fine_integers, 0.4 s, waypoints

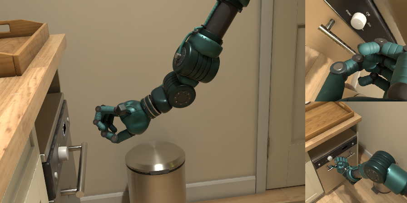R 83 -836 677, -15 -84 -52, -63 -32 71, 0, tips 0 23 120, 35 11 109, 12 22 121, -12 22 121, -35 11 109. Camera 1041 -790 1113, -94 10 -34, 12 99 -6
8295,-83566,67675,19680,-7985,2545,0,0,2342,12002,3454,1108,10874,1151,2182,12068,-1152,2183,12068,-3455,1107,10874

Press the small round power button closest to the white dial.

14989,-84675,66162,19027,-2220,879,0,0,-164,14033,3455,1103,10878,1152,1865,10893,-1152,1865,10893,-3454,1103,10878
